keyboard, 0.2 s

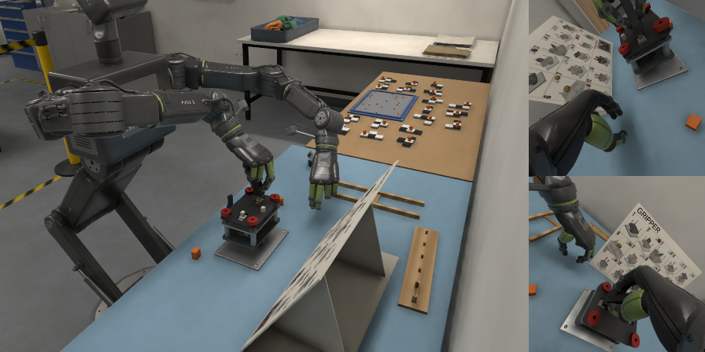R -22 512 854, 3 100 -4, 87 -5 -49, 10, tips 15 33 125, 23 58 125, 7 58 126, -10 43 56, -22 42 51. L 135 612 928, 0 100 0, 20 0 98, 29, tips 15 -25 124, 23 -69 125, 7 -70 126, -10 -40 66, -22 -39 60. Base. Camera 673, -1 50 87, 100 2 0

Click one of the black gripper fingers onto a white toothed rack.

R> f2 x10 middle 0 0 -2 L> x1
